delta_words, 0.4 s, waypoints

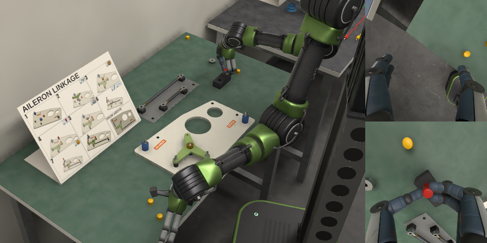R 213 1227 1716, 1 100 -3, 41 -3 -91, 9, tips 0 -13 128, 12 14 130, -12 13 130. L -16 1162 854, -28 94 -18, 7 20 98, 126, tips 0 75 145, 12 -74 147, -12 -74 147. Base. Camera 1270, 2 66 75, 100 -2 0

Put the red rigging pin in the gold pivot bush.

R left 4 up 35 near 10 tipaway 2 tipleft 2 close 9t500507496i500495498m500495498 L right 0 B500500500
